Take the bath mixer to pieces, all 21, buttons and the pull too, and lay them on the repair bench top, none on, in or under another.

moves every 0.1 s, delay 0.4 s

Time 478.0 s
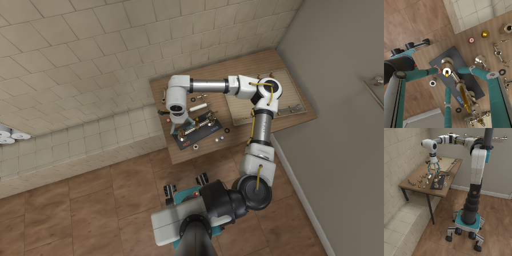C569 R487725336500600500556500583056t500466699i530517699m470517699e575656346

R500504499
R500510499
R500520499
R499526499
R499527499
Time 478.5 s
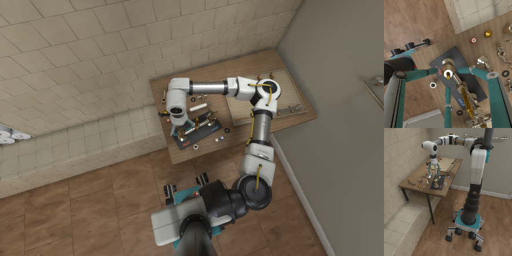C569 R487727336500600500556500583056t500466699i530517699m470517699e575657346

R499523499
R500517499
R500512498
R499507499
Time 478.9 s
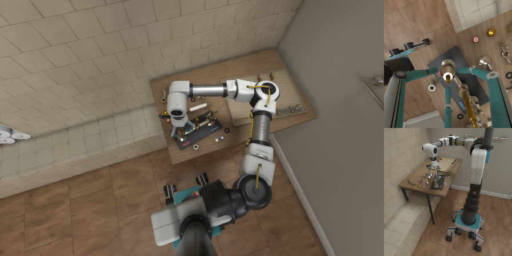C569 R487735336500600499556500583056t500466699i530517699m470517699e575661346

hold
R499500499
Rt500502500i498499500m502499500
Rt500508500i493496500m504497500
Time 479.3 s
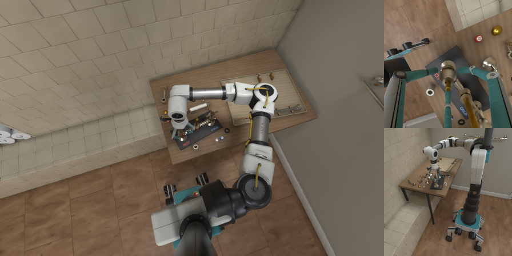C569 R487740336500600500556500583056t500466699i530517699m470517699e575664346

Rt500505500i496498500
Rt500505500i496498500m504497500
Rt500504500i496498500m504498500
Rt500500501i500499500m501500500
Rt500505499i492495498m508496498
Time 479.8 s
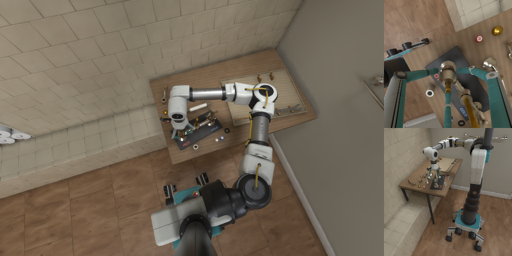C569 R487740336500600500556500583047t500471699i526515699m473515699e575664346

Rt500512496i485491495m516491495
Rt500517494i479488493m521488493
R499494499m520488493
R499488499t500514496
